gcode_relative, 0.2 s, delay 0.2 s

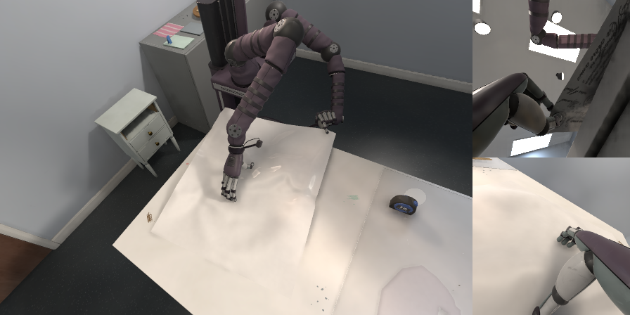R 343 -644 895, 21 -1 -98, 11 -99 3, 114, tips 16 -48 120, 21 133 123, 4 134 123, -12 134 119, -31 134 100. L 547 -257 927, 52 -84 16, 30 0 -95, 0, tips 18 -36 140, 16 -45 142, 7 -38 65, -9 -36 58, -23 -35 52. Camera 664 -994 1754, -40 42 -81, 83 54 -13

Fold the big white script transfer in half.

T1 G91 G1 X1.8 Y0.4 Z0.0 A0.0 B0.1 C-0.5 S114.2
T2 G91 G1 X0.1 Y-3.4 Z13.3 A-0.1 B-3.9 C0.1 S0.0
